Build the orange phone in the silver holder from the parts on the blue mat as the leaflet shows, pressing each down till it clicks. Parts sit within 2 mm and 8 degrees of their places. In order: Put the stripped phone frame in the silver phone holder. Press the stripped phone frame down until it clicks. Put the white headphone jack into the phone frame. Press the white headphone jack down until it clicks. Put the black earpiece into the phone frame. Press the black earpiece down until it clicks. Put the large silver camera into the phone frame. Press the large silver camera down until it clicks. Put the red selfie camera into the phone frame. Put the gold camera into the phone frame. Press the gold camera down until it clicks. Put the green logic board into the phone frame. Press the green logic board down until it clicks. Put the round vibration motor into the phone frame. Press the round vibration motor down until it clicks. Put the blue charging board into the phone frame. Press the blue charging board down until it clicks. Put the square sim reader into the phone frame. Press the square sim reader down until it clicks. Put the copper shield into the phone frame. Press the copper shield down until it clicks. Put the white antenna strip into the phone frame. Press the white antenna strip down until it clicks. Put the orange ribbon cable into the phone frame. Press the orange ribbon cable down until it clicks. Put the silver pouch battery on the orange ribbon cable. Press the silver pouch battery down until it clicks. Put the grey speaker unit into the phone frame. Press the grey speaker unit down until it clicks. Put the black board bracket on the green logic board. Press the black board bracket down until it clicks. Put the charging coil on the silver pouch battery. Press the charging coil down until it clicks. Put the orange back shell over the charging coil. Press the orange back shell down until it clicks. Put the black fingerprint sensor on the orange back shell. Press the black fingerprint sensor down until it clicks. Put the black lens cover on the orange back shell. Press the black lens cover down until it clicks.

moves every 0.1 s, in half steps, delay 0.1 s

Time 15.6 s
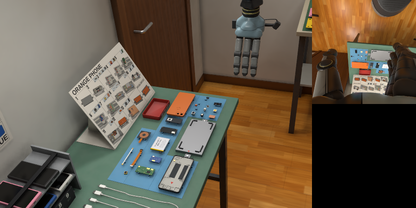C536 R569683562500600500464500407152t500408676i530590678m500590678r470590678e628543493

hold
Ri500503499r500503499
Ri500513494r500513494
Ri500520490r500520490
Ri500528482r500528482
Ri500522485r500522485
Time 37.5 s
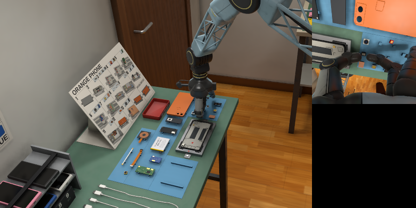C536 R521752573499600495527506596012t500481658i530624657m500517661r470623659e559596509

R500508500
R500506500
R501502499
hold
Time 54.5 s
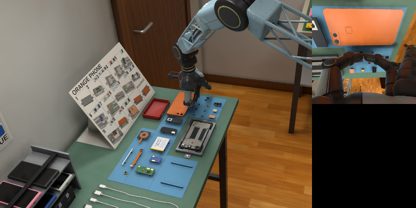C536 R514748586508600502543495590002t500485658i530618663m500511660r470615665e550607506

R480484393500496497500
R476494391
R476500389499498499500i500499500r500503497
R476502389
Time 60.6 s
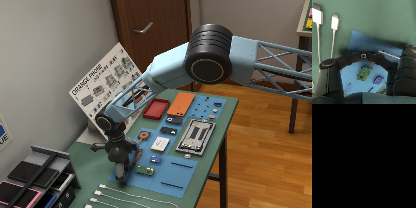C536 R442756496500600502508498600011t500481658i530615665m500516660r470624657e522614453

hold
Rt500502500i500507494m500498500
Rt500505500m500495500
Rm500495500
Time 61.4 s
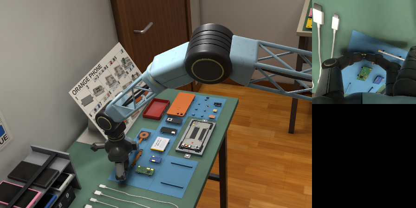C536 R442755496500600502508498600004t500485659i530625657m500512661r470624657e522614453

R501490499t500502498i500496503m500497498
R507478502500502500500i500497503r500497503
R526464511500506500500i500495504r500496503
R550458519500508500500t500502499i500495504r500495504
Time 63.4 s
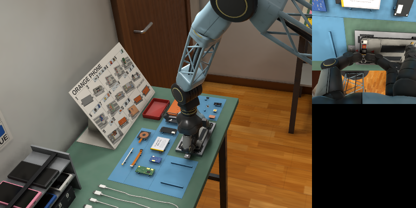C536 R507751520502600504539496592005t500484658i530616664m500512660r470616664e542583470

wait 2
Rt500501500m500499500
Rt500500499m500499500
Rt500499500m500501500
hold
Rt500498500m500502500
hold
R500496500t500499500i500501500m500502500r500501500
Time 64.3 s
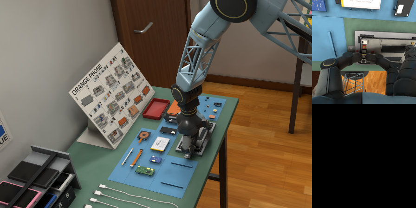C536 R507752520502600504539496592007t500483658i530616664m500513660r470616664e542583470

R500490500i500504497r500504496
R505488509503500500500i500506495r500506495
R512494525504500499500i500506495r500506494
R512502525503500497500i500505496r500506496
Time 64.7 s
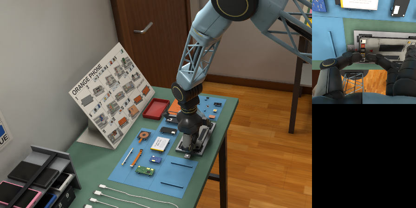C536 R508750521502600505539494592009t500482658i530620661m500515660r470620661e543582470

R507510513
R503510503i500501499
hold
Rt500500501
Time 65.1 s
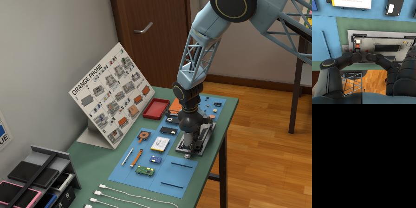C536 R509751524503600506539493592009t500483657i530624658m500515660r470624657e542583471

Ri500502498
hold
R499498499t500496502m500504500
R494486497t500491502m500507499r500501500
R478476491t500485503m500510500
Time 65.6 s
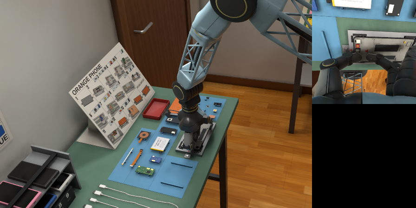C536 R509750524503600506539494592011t500482658i530623659m500516660r470624657e542583471

R454470477t500490501m500508500
R429476465500500497500t500495499
R408488454497500494500
R397498448m500501500
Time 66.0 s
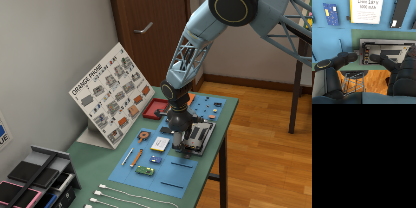C536 R500745519503600506539493592030t500471659i530623659m500525660r470624658e540582463

R395502448497500497500
R396500444497500497500
R398500442497500497500t500501500
R407504447
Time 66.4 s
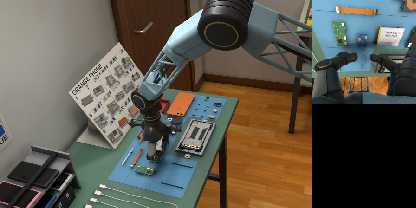C536 R475745506507600503539494592031t500471658i530623659m500526660r470624658e532591453

R425510457499500499500
R446518471
R468526483
R485522492
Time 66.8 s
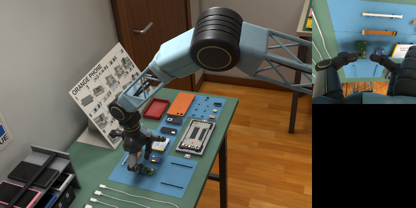C536 R460748497509600503539494592030t500472658i530623659m500526660r470624658e526601447

R496510498499500501500
hold
hold
hold
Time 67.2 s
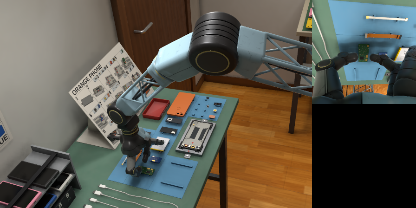C536 R459750497509600502539495592030t500472658i530623659m500526660r470624658e525604447

R500510500
R501520501
R501520501
R501514501
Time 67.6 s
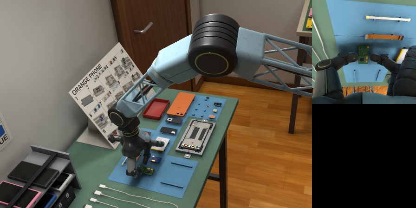C536 R459753497509600502539495592030t500472658i530623659m500526660r470624658e524606447

R501508499
R500506500
hold
R500502500
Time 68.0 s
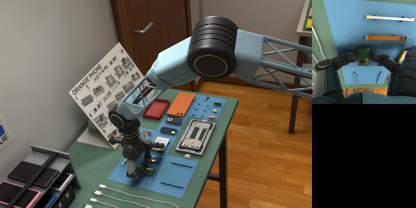C536 R459754497509600502539495592030t500472658i530623659m500526660r470624658e523607448

hold
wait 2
R500498503
hold
hold
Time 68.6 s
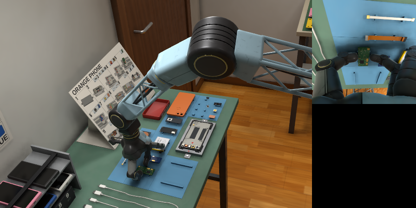C536 R459755497508600502539495592030t500472658i530623659m500526660r470624658e523607448

hold
Rt500503501i500502498m500496500
Rt500505501m500495500
Rt500505500m500495500
Rt500504500m500495500
